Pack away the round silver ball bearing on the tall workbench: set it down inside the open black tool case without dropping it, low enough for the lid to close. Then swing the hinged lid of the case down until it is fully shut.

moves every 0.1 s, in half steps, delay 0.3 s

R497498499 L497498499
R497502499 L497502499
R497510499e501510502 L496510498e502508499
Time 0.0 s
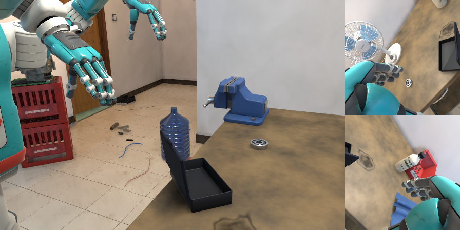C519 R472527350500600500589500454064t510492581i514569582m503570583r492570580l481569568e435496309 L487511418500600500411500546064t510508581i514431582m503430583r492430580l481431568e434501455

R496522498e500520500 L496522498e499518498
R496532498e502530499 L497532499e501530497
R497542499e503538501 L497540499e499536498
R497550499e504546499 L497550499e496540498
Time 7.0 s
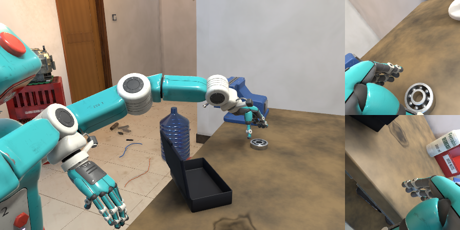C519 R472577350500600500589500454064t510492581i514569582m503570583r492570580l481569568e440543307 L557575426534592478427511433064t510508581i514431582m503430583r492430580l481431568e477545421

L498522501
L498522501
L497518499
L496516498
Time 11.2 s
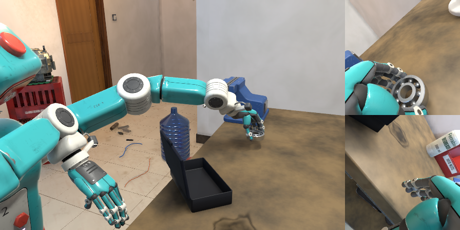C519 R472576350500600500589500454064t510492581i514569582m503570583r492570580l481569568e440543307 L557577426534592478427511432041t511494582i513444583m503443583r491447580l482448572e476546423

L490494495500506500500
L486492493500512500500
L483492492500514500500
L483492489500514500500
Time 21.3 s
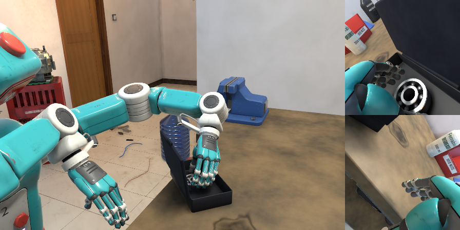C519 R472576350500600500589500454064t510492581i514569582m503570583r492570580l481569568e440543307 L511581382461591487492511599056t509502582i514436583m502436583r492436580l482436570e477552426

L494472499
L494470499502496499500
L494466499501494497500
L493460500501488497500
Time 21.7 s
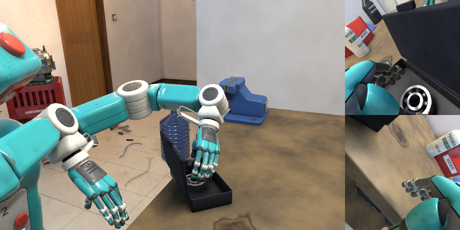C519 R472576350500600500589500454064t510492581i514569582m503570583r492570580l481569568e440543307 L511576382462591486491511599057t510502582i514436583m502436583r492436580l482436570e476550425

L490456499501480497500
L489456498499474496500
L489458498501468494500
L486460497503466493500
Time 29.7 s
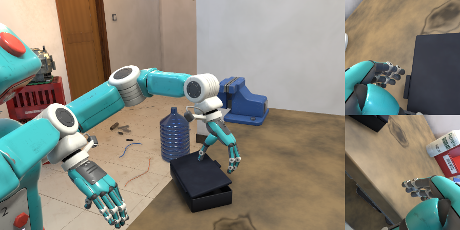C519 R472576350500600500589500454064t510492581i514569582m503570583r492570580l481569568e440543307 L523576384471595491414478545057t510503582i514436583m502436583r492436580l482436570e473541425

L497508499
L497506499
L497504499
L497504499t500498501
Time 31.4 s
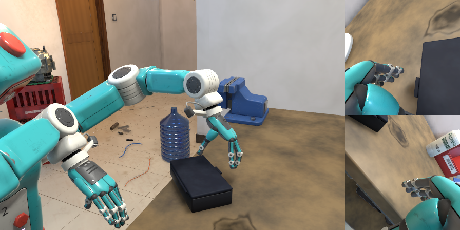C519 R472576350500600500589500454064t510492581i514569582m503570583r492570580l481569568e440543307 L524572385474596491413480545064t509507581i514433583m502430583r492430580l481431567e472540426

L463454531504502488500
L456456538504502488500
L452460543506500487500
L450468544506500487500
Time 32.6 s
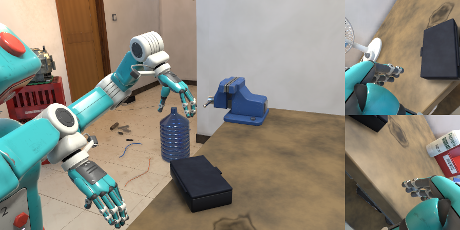C519 R472576350500600500589500454064t510492581i514569582m503570583r492570580l481569568e440544307 L501552407496600498411497546064t510508581i514433583m502430583r492430580l481431567e458549444

L473498517501500497500
L478498514
L482498512502500499500
L487498509502500499500
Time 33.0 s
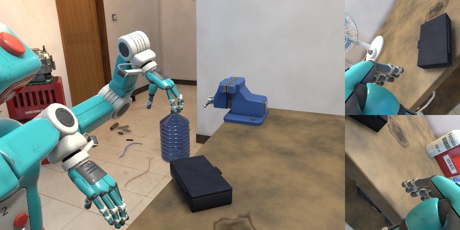C519 R472576350500600500589500454064t510492581i514569582m503570583r492570580l481569568e440544307 L495552412499600499411499546064t510508581i514433583m502430583r492430580l481431567e458557446

hold
hold
hold
hold
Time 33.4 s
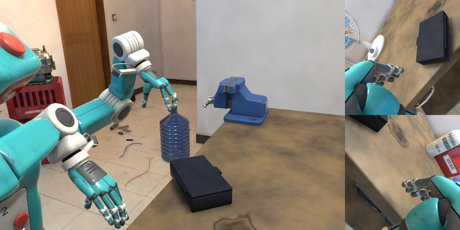C519 R472576350500600500589500454064t510492581i514569582m503570583r492570580l481569568e440544307 L492552415500600500411500546064t510508581i514433583m502430583r492430580l481431567e458560447

hold
hold
hold
hold
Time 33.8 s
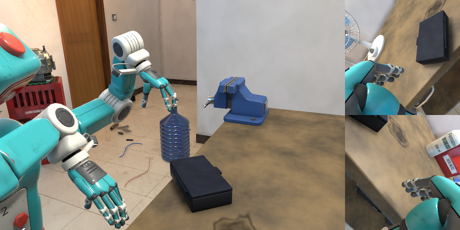C519 R472576350500600500589500454064t510492581i514569582m503570583r492570580l481569568e440544307 L492552415500600500411500546064t510508581i514433583m502430583r492430580l481431567e458560447

hold
hold
hold
hold
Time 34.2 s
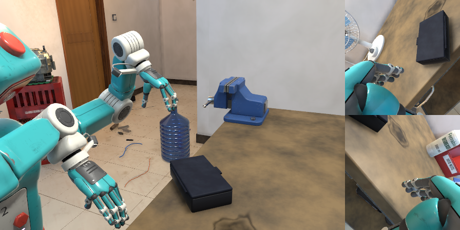C519 R472576350500600500589500454064t510492581i514569582m503570583r492570580l481569568e440544307 L492552415500600500411500546064t510508581i514433583m502430583r492430580l481431567e458560447

done
